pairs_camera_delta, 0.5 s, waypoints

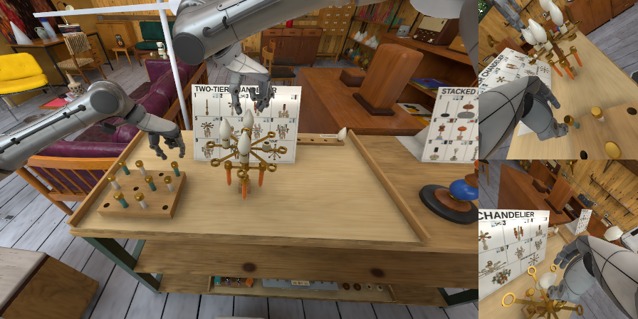R 29 -146 507, 0 74 67, 93 -25 27, 46, tips 14 19 134, 25 82 136, 7 82 135, -11 43 71. L -221 -14 601, 0 74 68, -98 14 -16, 21, tips 14 -25 135, 16 -78 136, 7 -47 80, -11 -44 71. Base. Camera 1334, 0 -74 -68

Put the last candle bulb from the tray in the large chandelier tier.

R: position x=+58 y=-45 z=-3 rotation rx=+0.1 ry=-14.5 rz=-12.9 grip=+1 thumb thumb_x=+0 thumb_y=+0 thumb_z=+0 index index_x=+0 index_y=+0 index_z=+0 middle middle_x=+0 middle_y=+0 middle_z=+0 ring ring_x=+0 ring_y=+0 ring_z=+0 | L: position x=+0 y=+1 z=+0 rotation rx=+0.2 ry=+0.2 rz=-0.2 thumb thumb_x=+0 thumb_y=+0 thumb_z=+0 index index_x=+1 index_y=+0 index_z=+0 middle middle_x=+0 middle_y=+0 middle_z=-1 ring ring_x=+0 ring_y=+0 ring_z=+0 | base forward=+0 left=+0 turn_left=+0.0
